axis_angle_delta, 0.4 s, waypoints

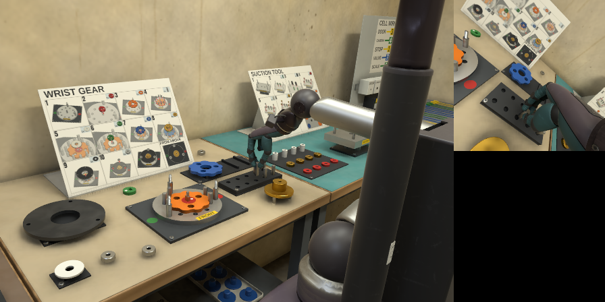R 455 -197 923, 6 0 -100, 100 7 6, 3, tips 15 37 124, 24 54 126, 6 55 125, -10 42 56, -22 42 51. Base. Camera -242 604 1338, 68 -65 -34, -68 -73 5

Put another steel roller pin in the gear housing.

position: -1.3 6.8 4.7; rotation: 0.49 0.87 0.10 0.1; gripper: 0.0; thumb: 0.1 0.9 -0.2; index: -0.2 -0.5 -0.1; middle: 0.0 -0.3 -0.1; ring: 0.0 0.2 -0.1; little: 0.0 0.0 0.0
base: 0.0 0.0 0.0
